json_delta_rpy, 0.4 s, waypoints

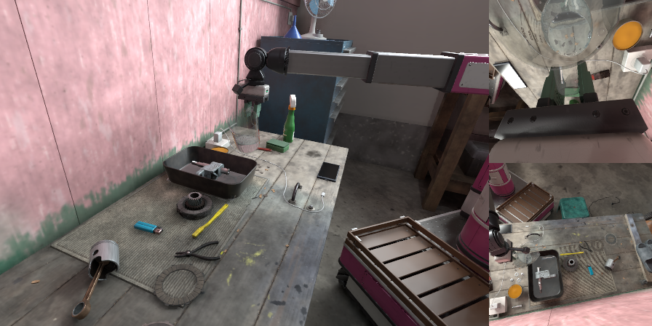R 765 -500 729, 4 4 -100, 71 -70 0, 22. Camera 1130 352 997, -34 -83 -45, -93 35 5

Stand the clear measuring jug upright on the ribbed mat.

{"arm": {"position": {"x": 1.6, "y": -0.3, "z": -40.4}, "rotation": {"roll": 20.7, "pitch": -19.5, "yaw": -3.6}, "grip": 0.00}}
